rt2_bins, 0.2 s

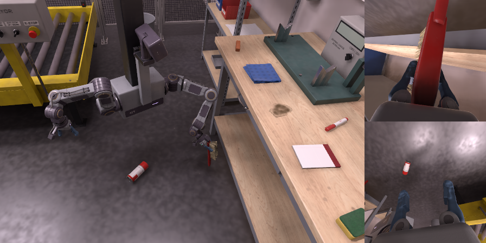R 127 -462 669, -8 9 -99, -51 -86 -3, 69. L 399 334 322, 72 43 -55, -51 86 0, 29. Base. Camera 1121 -422 1658, -57 39 -73, 53 85 4

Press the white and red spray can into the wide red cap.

0 139 136 86 151 139 163 11 128 128 128 128 128 128 183 128 128 128
